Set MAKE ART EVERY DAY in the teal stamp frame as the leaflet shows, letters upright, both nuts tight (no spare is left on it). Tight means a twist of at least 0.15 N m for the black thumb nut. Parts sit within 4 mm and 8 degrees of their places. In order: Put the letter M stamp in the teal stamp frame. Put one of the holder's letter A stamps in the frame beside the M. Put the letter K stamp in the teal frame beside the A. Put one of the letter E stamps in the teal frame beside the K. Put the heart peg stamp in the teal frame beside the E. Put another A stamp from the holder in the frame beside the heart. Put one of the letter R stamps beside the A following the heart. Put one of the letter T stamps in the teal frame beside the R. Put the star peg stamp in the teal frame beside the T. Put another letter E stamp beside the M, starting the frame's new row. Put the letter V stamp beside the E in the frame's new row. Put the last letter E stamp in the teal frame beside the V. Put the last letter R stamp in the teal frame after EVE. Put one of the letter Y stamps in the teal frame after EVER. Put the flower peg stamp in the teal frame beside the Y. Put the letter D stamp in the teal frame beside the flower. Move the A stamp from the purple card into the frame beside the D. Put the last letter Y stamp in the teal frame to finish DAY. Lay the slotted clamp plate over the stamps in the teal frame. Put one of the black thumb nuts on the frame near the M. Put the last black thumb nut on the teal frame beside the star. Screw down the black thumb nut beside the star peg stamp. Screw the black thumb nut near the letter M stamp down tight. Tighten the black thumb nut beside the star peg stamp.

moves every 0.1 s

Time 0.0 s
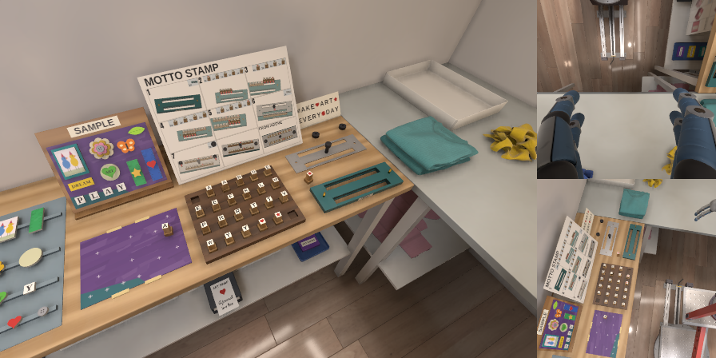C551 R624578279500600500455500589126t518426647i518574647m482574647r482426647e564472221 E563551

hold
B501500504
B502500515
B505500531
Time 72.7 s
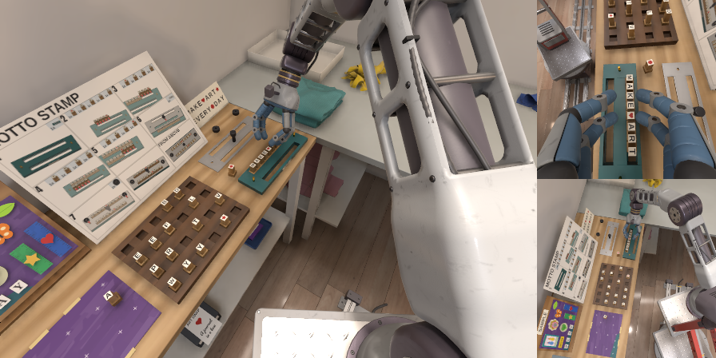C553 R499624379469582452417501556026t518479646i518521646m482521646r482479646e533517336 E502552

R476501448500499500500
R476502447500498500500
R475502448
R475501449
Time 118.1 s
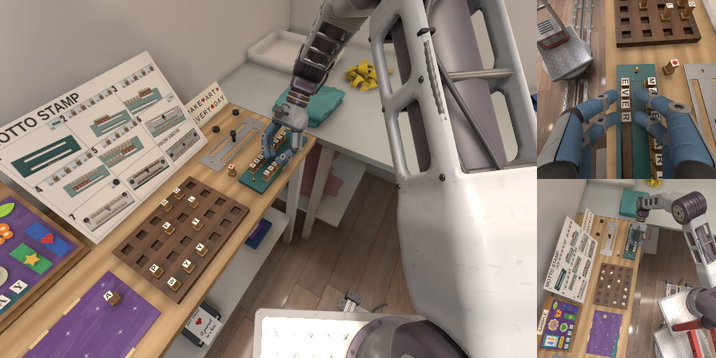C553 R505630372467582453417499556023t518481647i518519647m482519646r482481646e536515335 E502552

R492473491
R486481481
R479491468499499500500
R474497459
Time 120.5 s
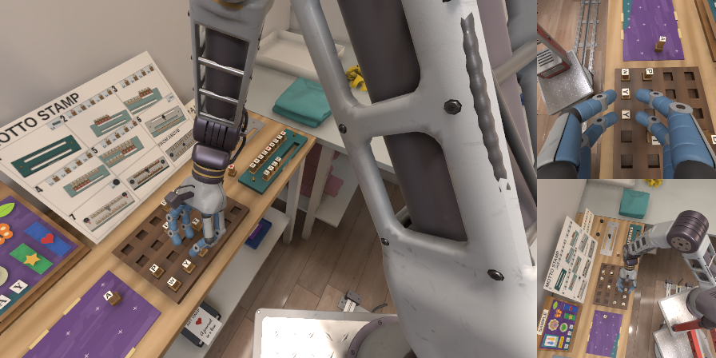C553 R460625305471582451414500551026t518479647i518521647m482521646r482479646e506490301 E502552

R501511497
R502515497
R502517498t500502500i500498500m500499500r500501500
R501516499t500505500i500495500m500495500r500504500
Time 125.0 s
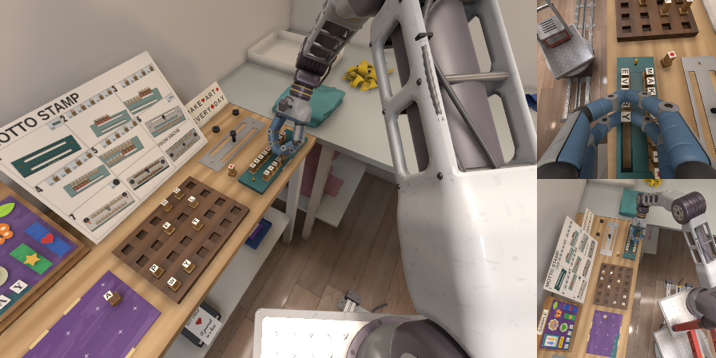C553 R508631377468582452417501556000t518495645i518505645m482511646r482487646e537517337 E502552

R499506500
R499507500500500499500
R500508500
R500509499i500480489
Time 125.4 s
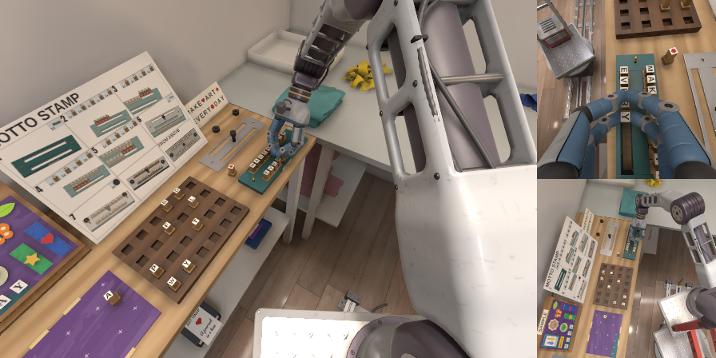C553 R508633377470583452417502556000t518495645i518505645m482511646r482487646e537518337 E502552

R500511498t500509496i500486493m500481492r500520492
R500507498t500501499i500497498m500493497r500510497
R500505498t500495501i500505501m500500501r500503499
Rt500494501i500506501m500502501r500503499
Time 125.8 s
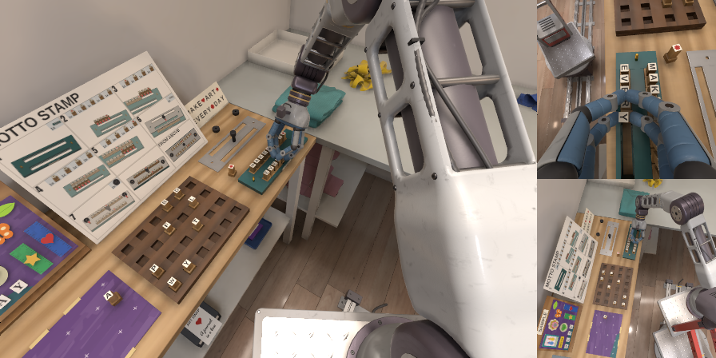C553 R508635377470583452417502556000t518493646i518506645m482510645r482485647e537519338 E502552

Rr500505499
Ri500503501m500502502r500507499
R500502500t500501500i500499501m500503502r500504499
R500497500t500505500i500496500r500503498
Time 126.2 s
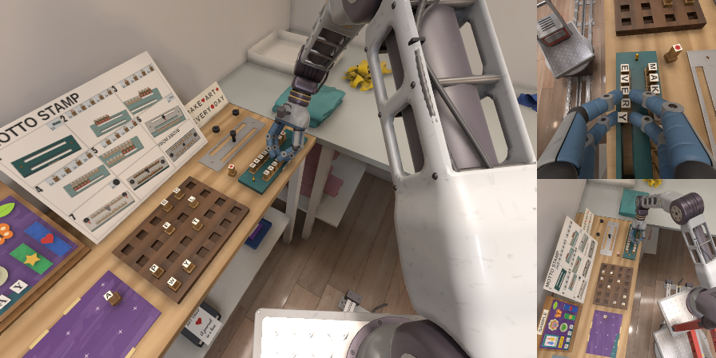C553 R508635377470583453417502556007t518488646i518511647m482510645r482484648e537519338 E502552

R499492501i500495500m500503501r500502498
R499489501t500505500i500495500r500502499
R500489501t500500499i500499500m500497499r500503499
R501493500t500504498i500493497m500490497r500509497
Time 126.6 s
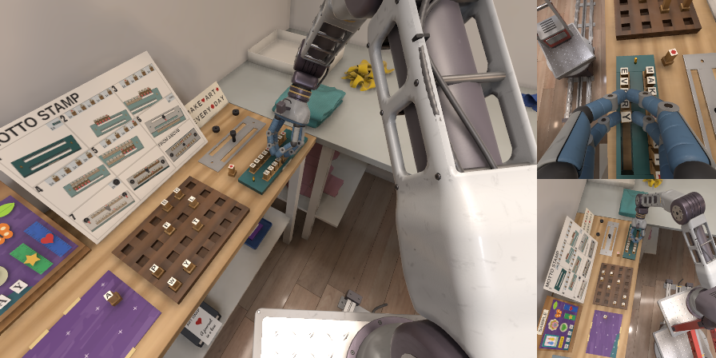C553 R508631377470582452417502556000t518493647i518507647m482514647r482485647e537517336 E502552

Rt500509495i500485492m500482493r500517493
Rt500515492i500478487m500475488r500525488
Rt500515492m500476487
hold
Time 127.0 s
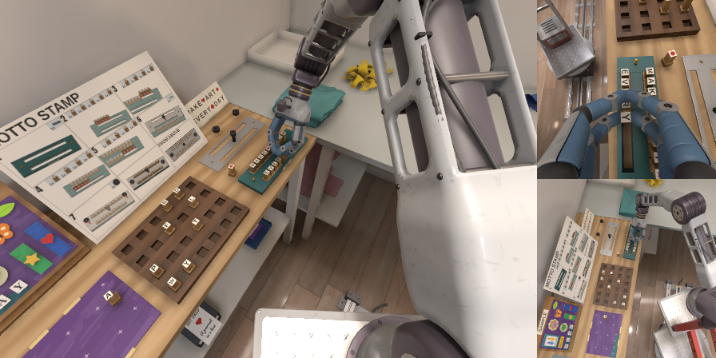C553 R508631377470582452417502556000t518494645i518505645m482511646r482487646e537516336 E502552

R501504500501502501500
R501508500501504502500
R501510501m500477488
R500509501
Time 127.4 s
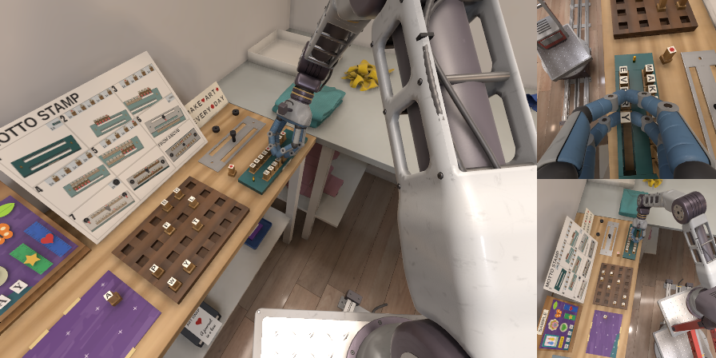C553 R509633377467582454419500559000t518494645i518505645m482511646r482487646e538517337 E502552

R500507500
R500506499
R500506498t500509495i500486492m500482491r500519491
R500506497t500501499i500497498m500492497r500510497
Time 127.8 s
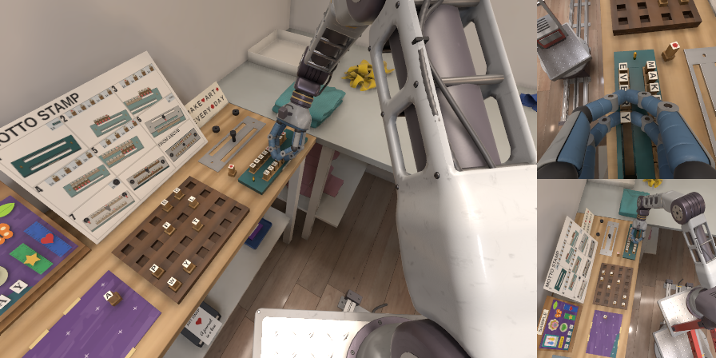C553 R509636377466582454419500559000t518494645i518505645m482511646r482487646e538519338 E502552

Rt500495501i500506501m500500501r500503500
Rt500495501i500506501m500500501r500502500
Rt500496501m500499500
Ri500503501r500503499
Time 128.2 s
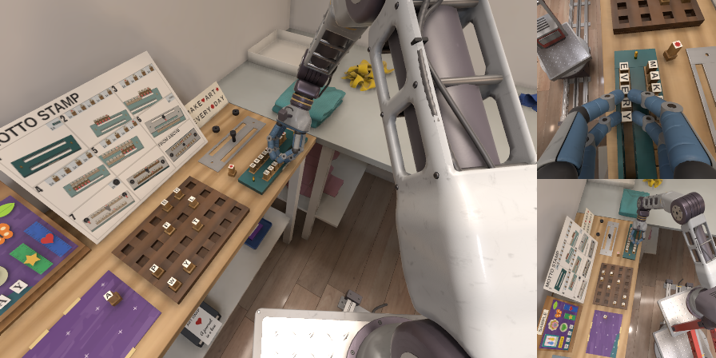C553 R509637376467582454419500559005t518489646i518510646m482514648r482486647e538519338 E502552

Rt500497500i500503500m500499498r500502499
R500501500t500494500i500506500m500502498r500498499
Rt500494500i500507500m500504498r500496499
Rm500505499r500495499
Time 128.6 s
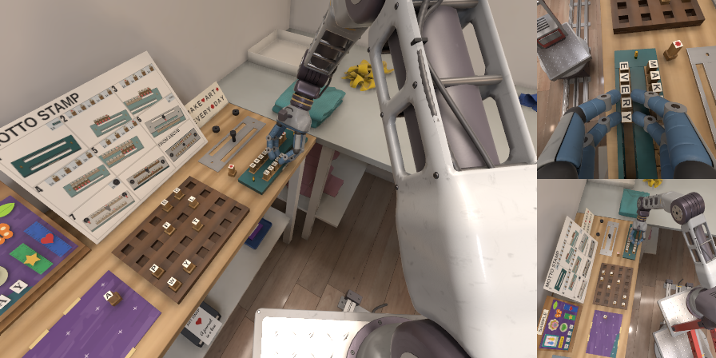C553 R509637376467582454419500559015t518484646i518515646m482515646r482485646e538519338 E502552

Rm500503500
R500497500t500499500m500501501r500498500
R500492500t500497500i500502500m500502501r500498501
R499481500i500503500m500503501r500497501
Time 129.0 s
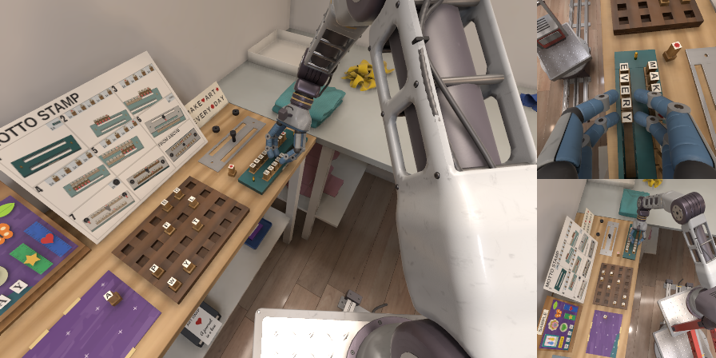C553 R509636376467582454419500559021t518482646i518518646m482519646r482481646e538518337 E502552

R498473499t500497500
R493472497500499500500
R487478495500497500500
R474489493500493500500
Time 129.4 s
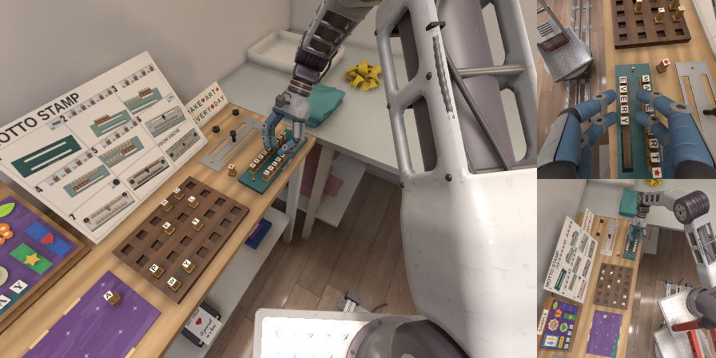C553 R506625375467582454418500558026t518479646i518521647m482521647r482479647e536512333 E502552

R462499491500490500500
R452504487499489500500
R450504484499488501500
R451504484500488501500
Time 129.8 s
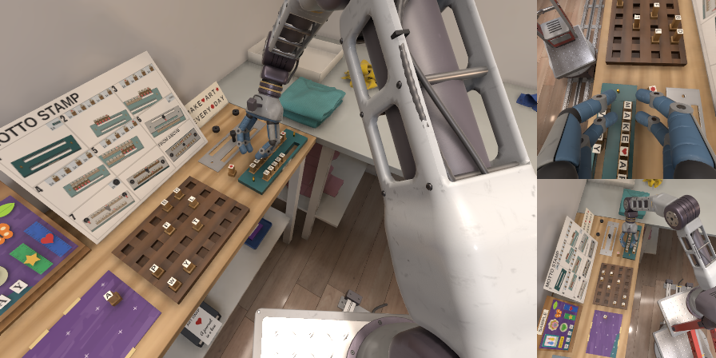C553 R488625369475582449410500544026t518479646i518521647m482521647r482479647e524514332 E502552

R456502486500489500500
R466502490500492500500
R477503495500495500500
R489502498500497501500
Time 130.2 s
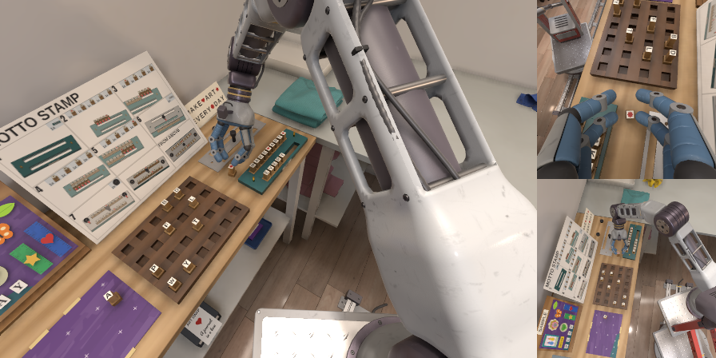C553 R473627365482582446405500533026t518479646i518521647m482521647r482479647e514517330 E502552

R496501500
hold
hold
R501506500
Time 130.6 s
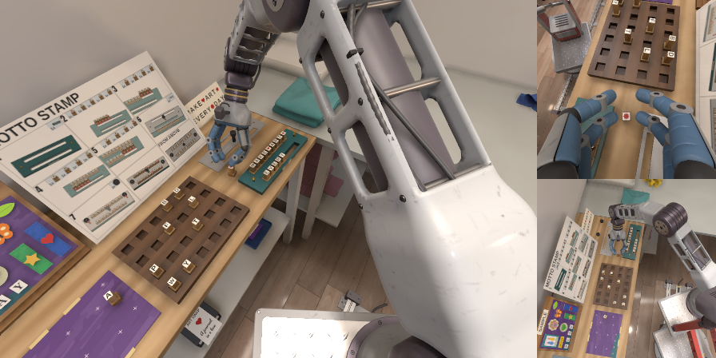C553 R472627365482582446405500531026t518479646i518521647m482521647r482479647e513517330 E502552

R502513501500501500500
R502517501
R501516501t500501500i500498500m500498500r500502500
R500514501t500504500i500495500m500495500r500505500
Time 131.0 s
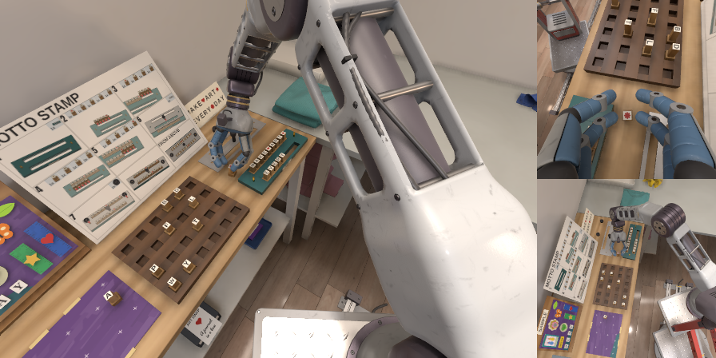C553 R473633365481582446405500532026t518479646i518521647m482521647r482479647e513521332 E502552

R501512500
R501507500t500504500i500495500m500495500r500506500
Rt500504500i500495500m500495500r500506500
Rt500504500i500495500m500495500r500506500
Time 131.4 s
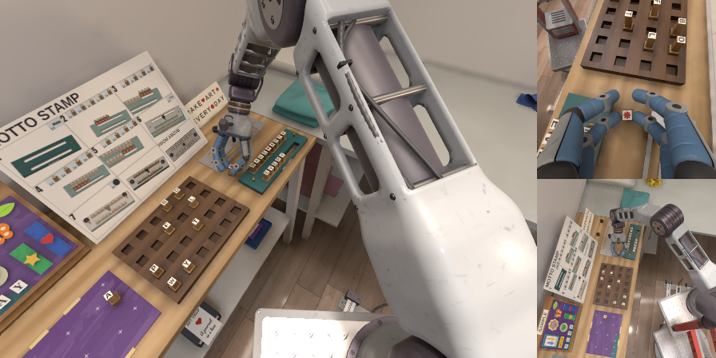C553 R473636365481582446405500532015t518484646i518515647m482515647r482485647e513523333 E502552

Rt500504500i500495500m500495500r500506500
Rt500504500i500495500m500499499r500501499
Rt500504500i500495500r500500499
Rt500504500i500495500
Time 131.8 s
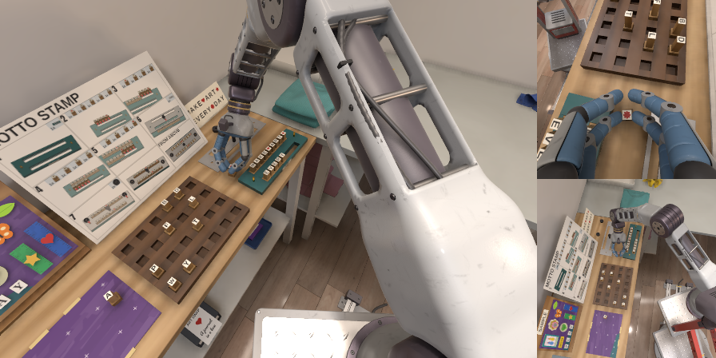C553 R473636365481582446405500532004t518489646i518509647m482515647r482486647e513523333 E502552

Rt500504501i500495500m500499500
Rt500504500i500496500
Rt500505500
Rt500504497i500493496m500493497r500508497
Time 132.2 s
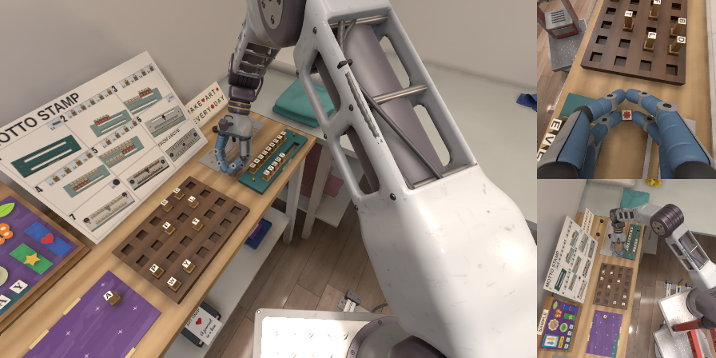C553 R473636365481582446405500532000t518493647i518506647m482515647r482486647e513523333 E502552

Rt500509495i500485492m500484493r500516493
R500498500t500514491i500477486m500476488r500524488
R500491500t500515491i500477486m500476488r500524488
R500481501t500515492
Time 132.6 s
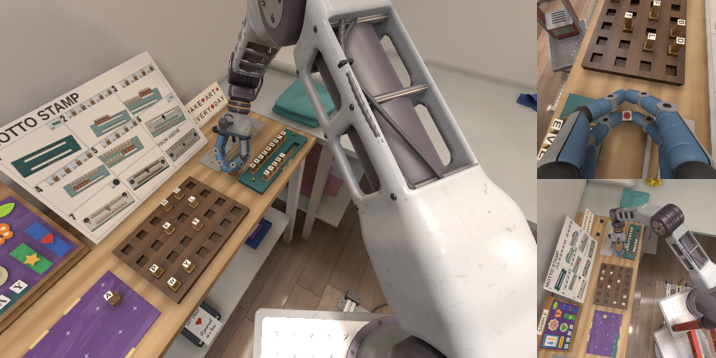C553 R473635365481582446405500532000t518494645i518504646m482513646r482488646e513522333 E502552

R501469501
R506465502500501500500i500478487
R516471505500503500500
R527482510499505500500
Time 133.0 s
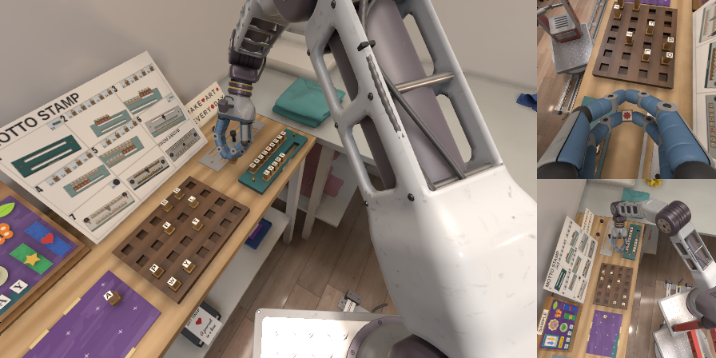C553 R476622367480582447406500534000t518494645i518504646m482513646r482489646e516514329 E502552

R537491515499507500500
R544496518500509500500
R549499520500510500500
R551499521500509500500
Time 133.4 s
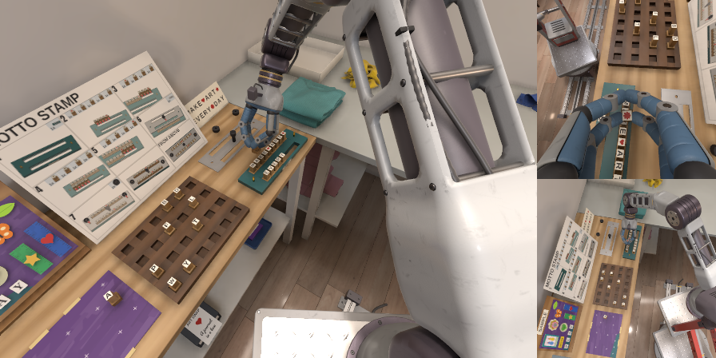C553 R493619374474582449411499545000t518494645i518504646m482513646r482489646e528512332 E502552

R548500520500508499500
R542503517500507499500
R530514512500506500500
R518523507
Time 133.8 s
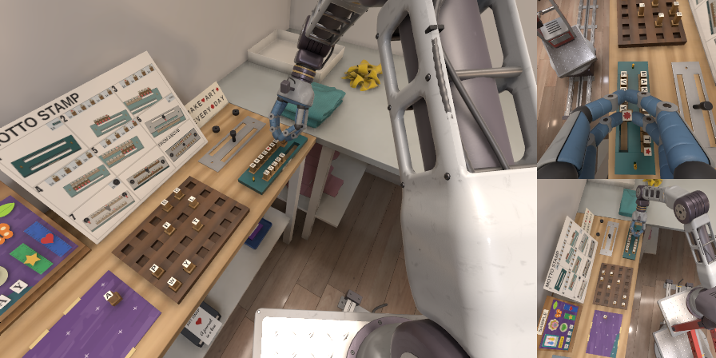C553 R510621381468582452416500555000t518494645i518504646m482513646r482489646e539515335 E502552

R507525503500501500500
R503521501
R501512500
hold
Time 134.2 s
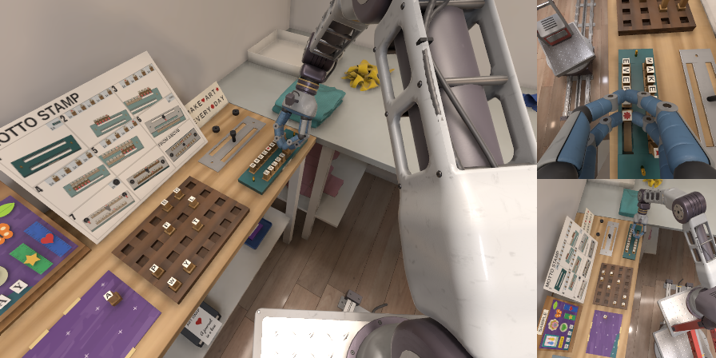C553 R513630382468582452417500556000t518494645i518504646m482513646r482489646e540520338 E502552

hold
R498503499499501500500
R497506498498502500500
R498508498
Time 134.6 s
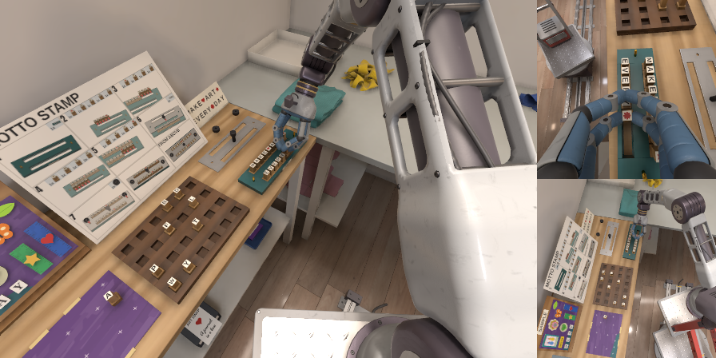C553 R512631381467581451418501557000t518494645i518504646m482513646r482489646e540521339 E502552

R500507499
R500507499
R499507499t500514493
R499506499t500510495i500484491m500482492r500518492
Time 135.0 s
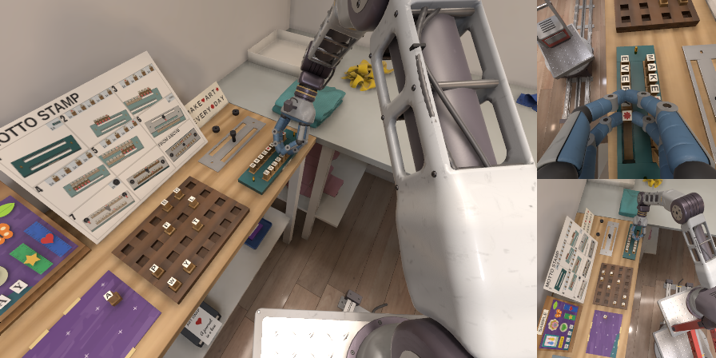C553 R512634381467581451418501557000t518494645i518504646m482513646r482489646e540522340 E502552

R499505499t500501499i500497498m500491498r500508498
R500503499t500495501i500506501m500498501r500501501
Rt500495501i500507501m500498500r500500501
Rr500501500
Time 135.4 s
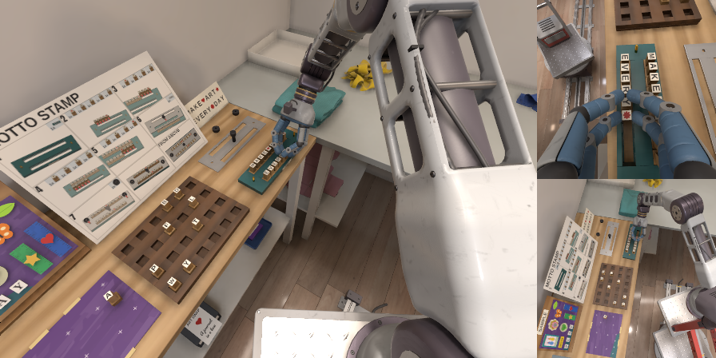C553 R512635381467581451418501557004t518489646i518509646m482514647r482486648e540523340 E502552

Rm500497499r500502499
Rt500498500i500503500m500498499r500501499
R500501500t500495500i500505500m500502499r500498499
Rt500494500i500507500m500504499r500495499
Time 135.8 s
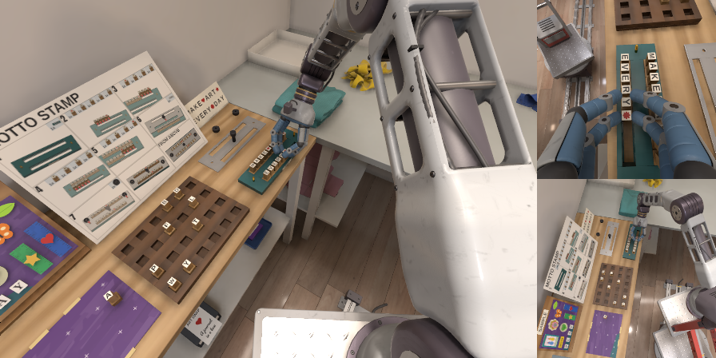C553 R512636381467581451418501557012t518486646i518514647m482514647r482485647e540523340 E502552

R500501499t500495500m500505499r500495499
Ri500503500r500497500
R499497500m500502500
R499491501t500498500i500502500m500502500r500498500
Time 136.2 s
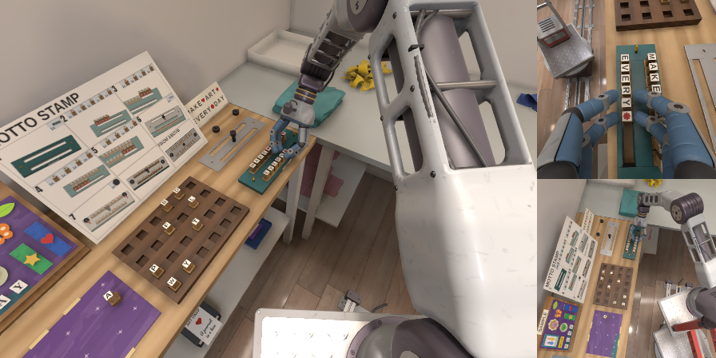C553 R511635380467581451418501557020t518482646i518518647m482518646r482482646e540523340 E502552

R499480501t500497500i500503500m500503500r500497500
R498472499
R490475494
R480482488500499500500
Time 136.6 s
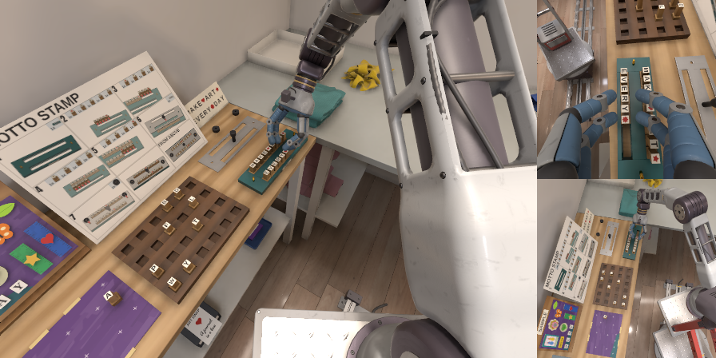C553 R509625379467581452418501557025t518479647i518521647m482521646r482479646e539516336 E502552

R465491481
R454497476500499500500
R449501474500498500500
R449501474
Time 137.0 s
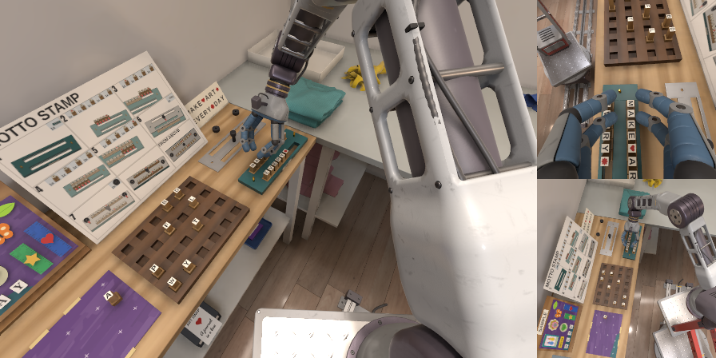C553 R490624369468581451416501555026t518479647i518521647m482521646r482479646e529511331 E502552

R449502474500499500500
R448503474501499500500
R447503473
R446501473500498500500
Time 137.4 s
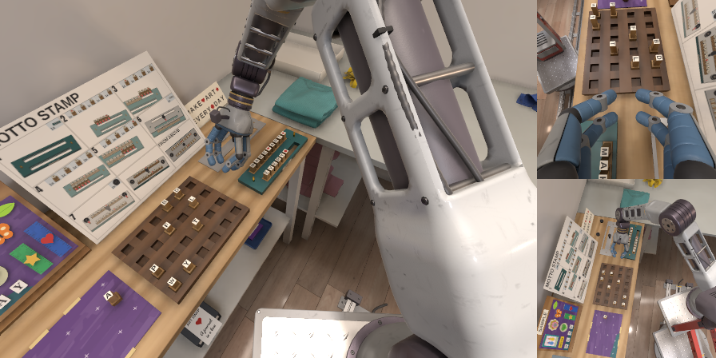C553 R468625358470582451416501554026t518479647i518521647m482521646r482479646e516509326 E502552

R447502474
R449503474500499501500
R452503475501499501500
R456502478
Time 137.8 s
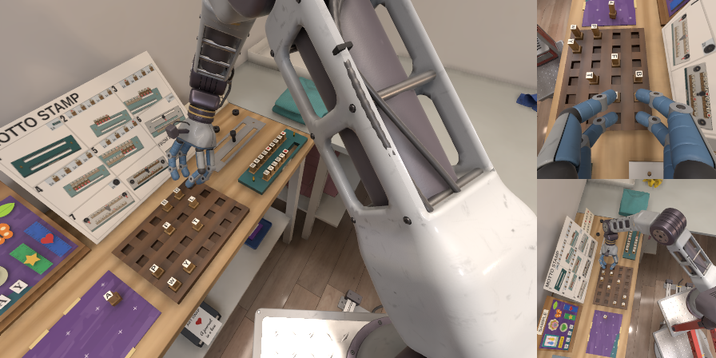C553 R447626347471582451414500552026t518479647i518521647m482521646r482479646e504510320 E502552

R466500484500499500500
R477499489
R489499494
R496500498500500501500
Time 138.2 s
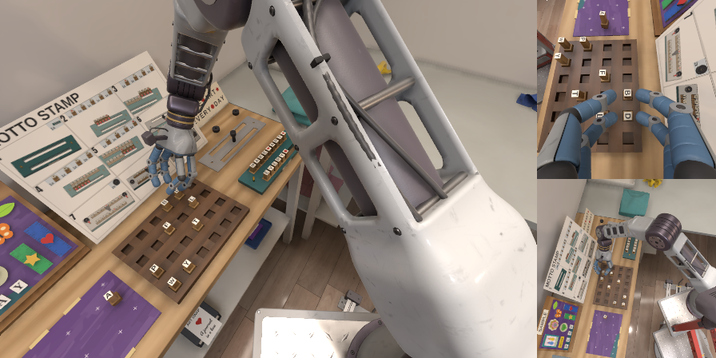C553 R439626343471582451414501551026t518479647i518521647m482521646r482479646e498511317 E502552

hold
hold
R500505501
R500511502
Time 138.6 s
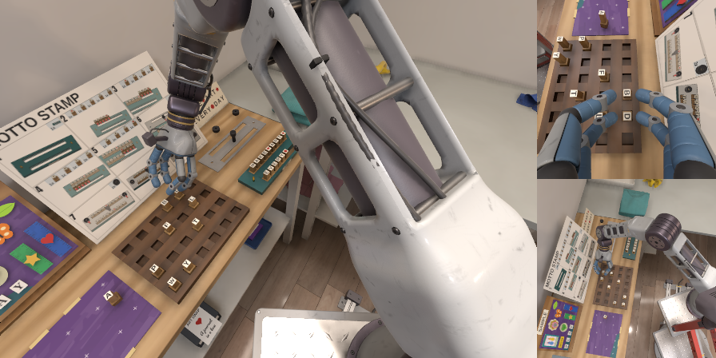C553 R439627343471582450414500551026t518479647i518521647m482521646r482479646e498511317 E502552

R500516502
R500516501500501500500t500502500i500498500m500499500r500501500
R500514500t500505500i500495500m500496500r500505500
R500511500
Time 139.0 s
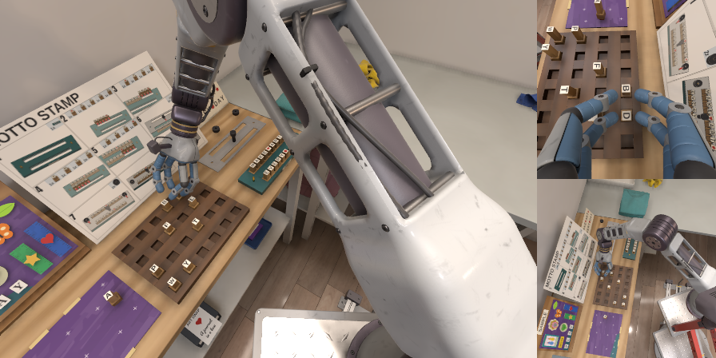C553 R439633344470582451414500552020t518482647i518518647m482520646r482481647e496515320 E502552

R500507500t500505500i500495500m500496500r500505500
Rt500505500i500495500m500496500r500505500
Rt500505500i500495500m500496500r500505500
Rt500505500i500495500m500496500r500505500
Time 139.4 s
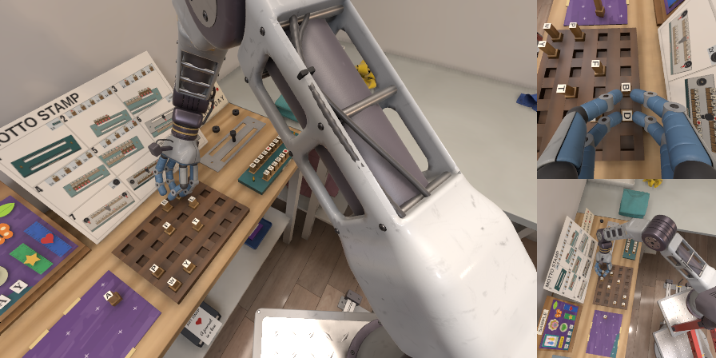C553 R439635344470582451414500552008t518488646i518513647m482515646r482486647e496516320 E502552

Rt500505500i500495500m500496500r500505500
Rt500505500i500495500m500501500r500501500
Rt500505500i500495500m500501500
Rt500501500i500499500m500498500r500503499
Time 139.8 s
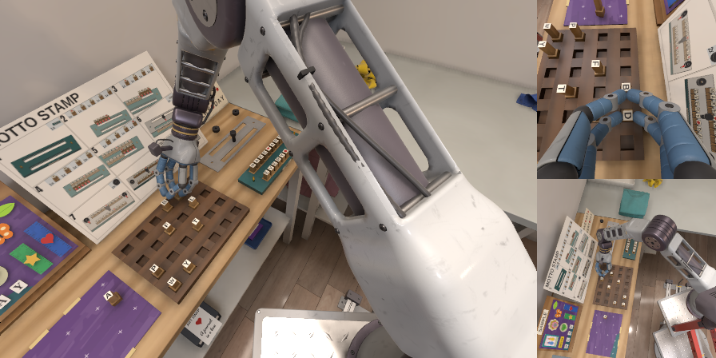C553 R439635344470582451414500552000t518494647i518508647m482516647r482487647e496516320 E502552

Rt500503498i500493497m500491498r500509497
Rt500509495i500485492m500483493r500518492
R499498500t500515492i500478487m500475488r500525487
R499490500t500515492i500478487m500475487r500525487
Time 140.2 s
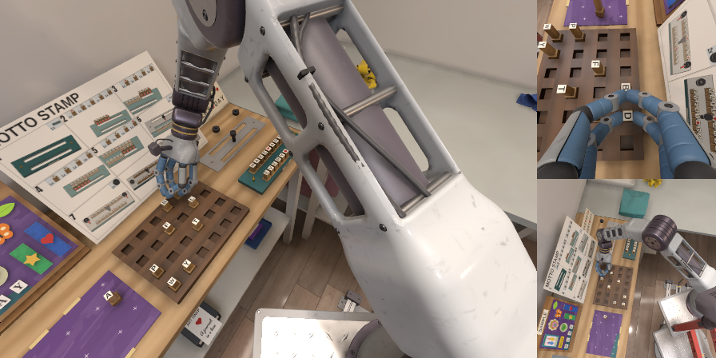C553 R438634344470582451414500552000t518495646i518505645m482514646r482489646e496516320 E502552

R500480501t500514492i500479488
R506470503m500476488
R513467506
R524475511
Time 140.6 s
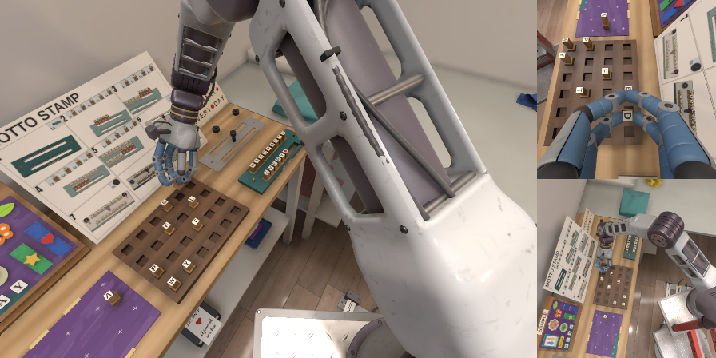C553 R442622345470582451414500552000t518495645i518505645m482513646r482489646e500509317 E502552

R534488517
R542496522500501500500
R547498525
R549500527500501500500
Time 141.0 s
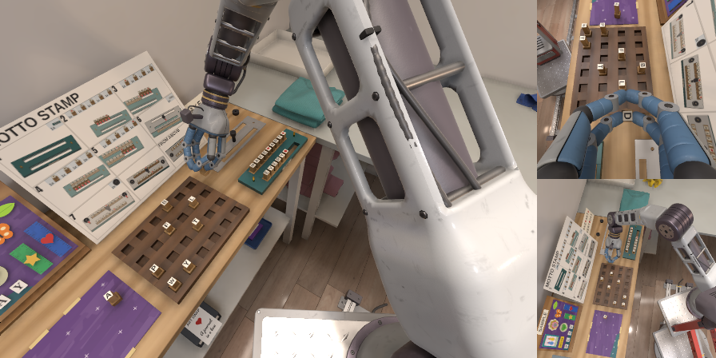C553 R460620355469582451415499553000t518495645i518505645m482513646r482489646e510507321 E502552

R549501527
R549500527500501499500
R550499526500501499500
R551499525
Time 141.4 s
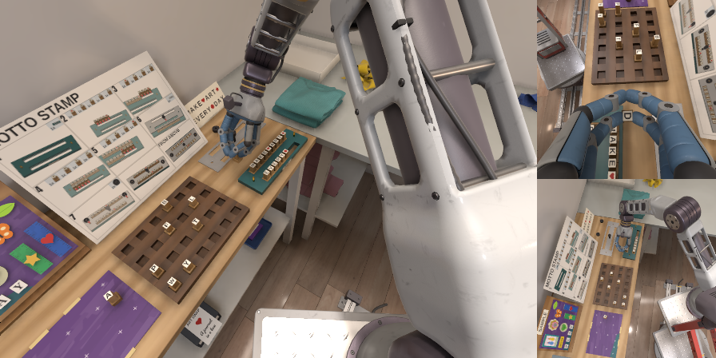C553 R481620366469582452416500554000t518495645i518505645m482513646r482489646e521508327 E502552

R550500525500501500500
R549500528
R549500529500501499500
R548501527500501499500
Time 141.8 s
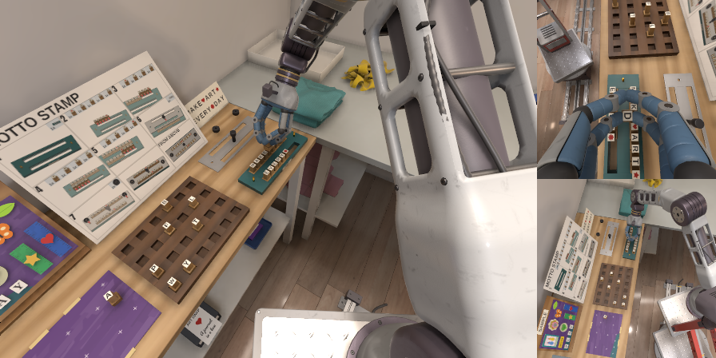C553 R501620378468582452417500555000t518495645i518505645m482513646r482489646e533511332 E502552

R545503523
R535513518
R523522512
R511525507
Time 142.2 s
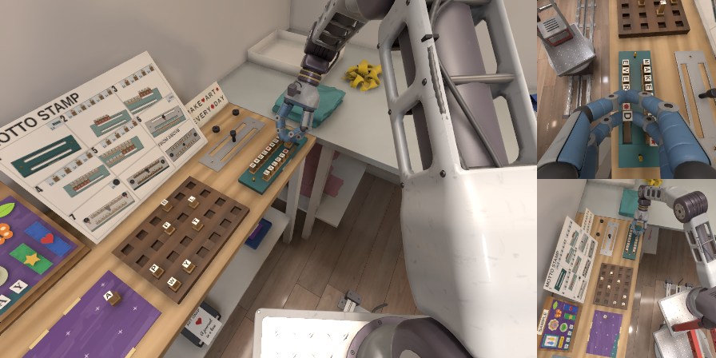C553 R514626384468582452417500556000t518495645i518505645m482513646r482489646e541518338 E502552

R504521503
R500512501
hold
hold
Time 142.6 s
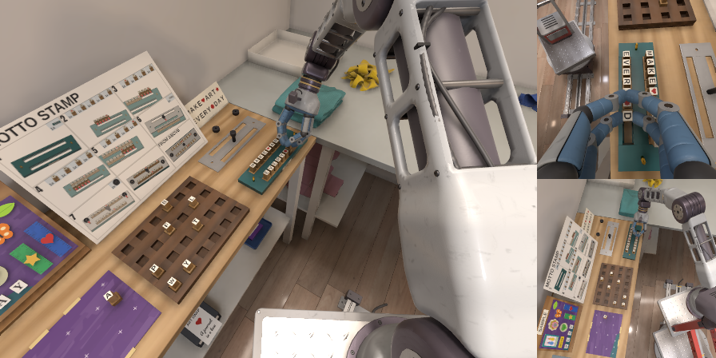C553 R515630385468582452417500556000t518495645i518505645m482513646r482489646e541522340 E502552

R500502500500501501500
R501505499501501502500
R501507499
R500506500
